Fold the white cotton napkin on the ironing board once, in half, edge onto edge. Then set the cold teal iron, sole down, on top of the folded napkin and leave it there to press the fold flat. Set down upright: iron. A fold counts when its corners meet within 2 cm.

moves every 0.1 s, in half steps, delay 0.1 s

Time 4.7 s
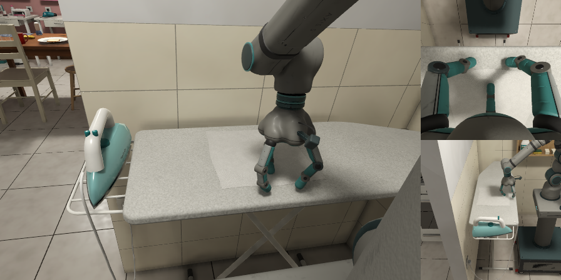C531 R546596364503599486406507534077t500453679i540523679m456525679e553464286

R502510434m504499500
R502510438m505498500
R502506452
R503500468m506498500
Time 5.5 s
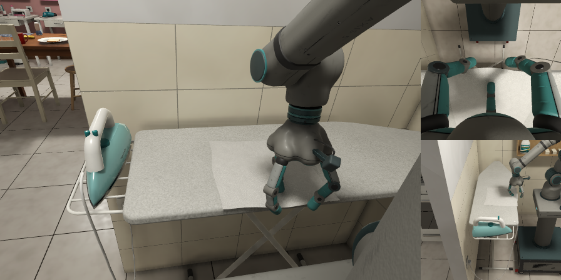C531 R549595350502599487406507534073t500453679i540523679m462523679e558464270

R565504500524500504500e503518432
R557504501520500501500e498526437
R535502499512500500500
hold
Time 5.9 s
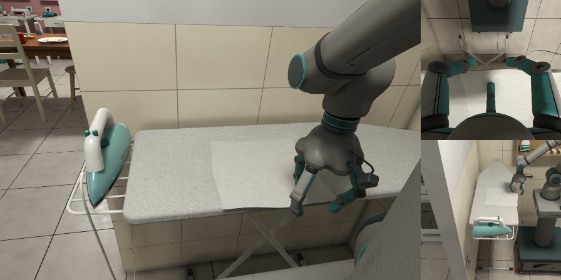C531 R562596350499600502406498535073t500453679i540523679m460523679e558468258

hold
hold
R489508504512500502500t500494500i505503500m494503500
R481516507524500504500t500487500i512507500m488507500e515528446
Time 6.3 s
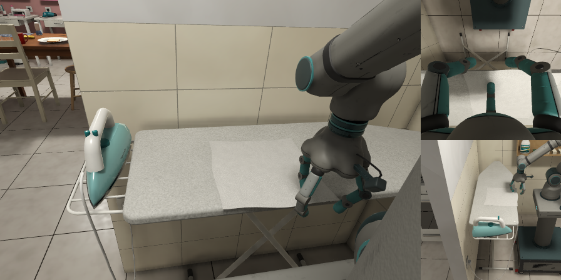C531 R562596350499600504406498534074t500453679i540523679m460523679e558469256

R488522500532500505500m489506500e518540422
R497522493534500505500i507504500e518544412
R501516492526500504500e514544425
R501508496516500502500e508542447
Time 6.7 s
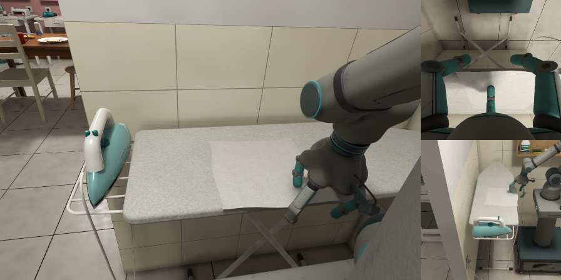C531 R560601351495596526406487533099t500441679i551529679m449530679e562478240

R500506498510500502500e507542459
R500506498510500502500e507550457
R500506498510500502500e507560453
R500506500510500502500e507568453
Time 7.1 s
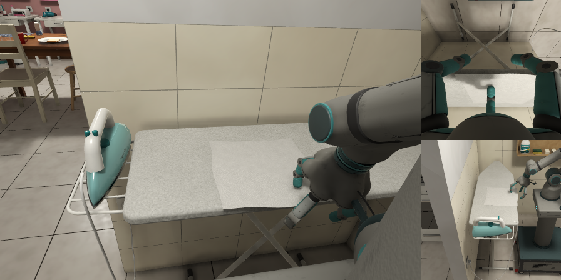C531 R560602351494594534407483531100t500440679i552530679m448530679e564489230

R499506506512500502500e504562462
R497508518514500502500e501536484
R496504526512500502500e499504506
R496490528e497476522
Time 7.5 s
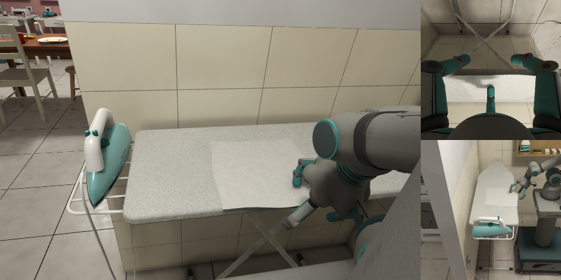C531 R559604354492590543407478529100t500440679i552530679m448530679e564497226

R497476522e496464526
R498466512e498470512
R499464506496500499500
R499474506490500498500
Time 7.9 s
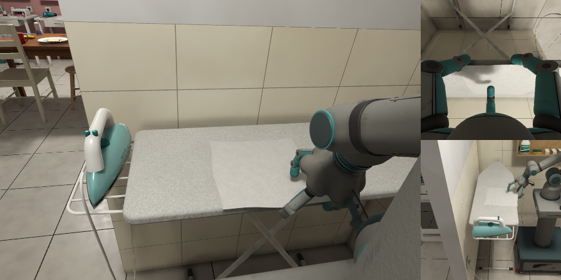C531 R559598358492590543407478529100t500440679i552530679m448530679e564490229

R499484508486500498500t500509500i492495500m508495500
R503492507486500498500t500512500i489494500m510494500
R507496507484500498500t500512500i489494500m510494500
R511500506484500498500t500512500i489494500m511494500
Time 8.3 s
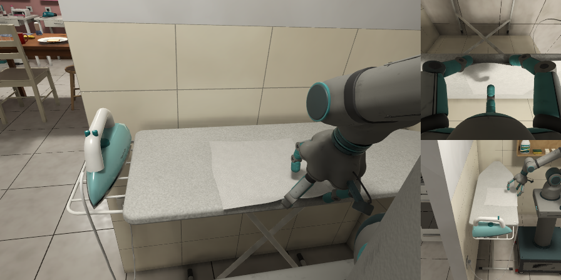C531 R559595359494594534407483531082t500450679i544525679m456525679e561484238

R513504506484500498500t500512500i489494500m511494500
R515506506482500497500t500512500i489494500m511494500
R515504508482502497500t500512500i489494500m511494500
R513504508485500496500t500502500i496498499m504498499
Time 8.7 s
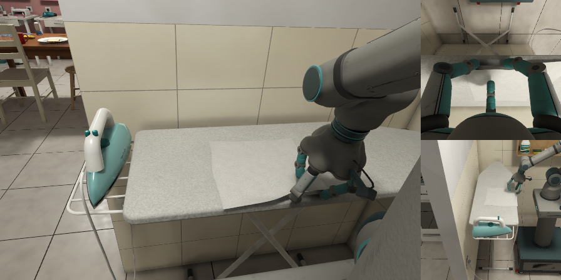C531 R562596360496598522406489533053t500464679i531518679m468519679e558478251

R513504506485500496500t500506498i492495497m508495497
R513504506484500498500t500510496i488493494m512493494
R511504506486500498500
Ri493496497m507496497
